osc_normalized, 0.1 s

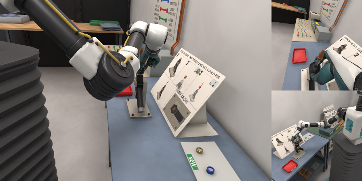R 479 -359 205, 0 37 -93, 100 -1 -1, 33, tips 15 21 124, 24 70 125, 6 69 125, -10 41 57, -22 41 51. Base. Camera -329 -638 507, 84 31 -43, 37 -93 6

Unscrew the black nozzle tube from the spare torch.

[0.006, 0.003, 0.001, -0.001, 0.001, 0.253, 0.61, 0.000, 0.000, 0.000, 0.000, 0.000, 0.000, 0.000, 0.000, 0.000, 0.000, 0.008, -0.003, 0.000, 0.000, 0.000, 0.000, 0.000, 0.000]
